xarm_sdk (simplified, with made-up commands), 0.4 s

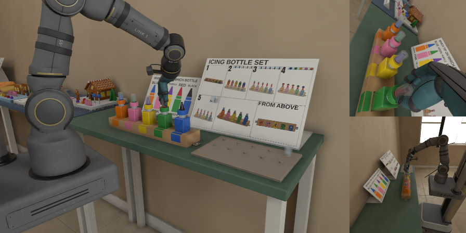R 440 30 131, 0 0 -100, 42 91 0, 15, tips 12 26 104, 20 54 105, 6 52 104. Base. Camera -98 -661 329, 62 74 -28, 76 -65 -4
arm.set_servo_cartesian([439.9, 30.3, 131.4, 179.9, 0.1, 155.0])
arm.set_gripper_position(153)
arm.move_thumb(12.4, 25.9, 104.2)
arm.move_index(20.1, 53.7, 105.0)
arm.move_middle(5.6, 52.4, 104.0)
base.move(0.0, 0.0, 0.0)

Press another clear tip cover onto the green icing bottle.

arm.set_servo_cartesian([439.8, 30.0, 137.1, 180.1, 0.0, 153.9])
arm.set_gripper_position(238)
arm.move_thumb(12.6, 20.4, 104.2)
arm.move_index(20.0, 59.2, 105.2)
arm.move_middle(5.6, 58.0, 104.0)
base.move(0.0, -0.3, 0.0)
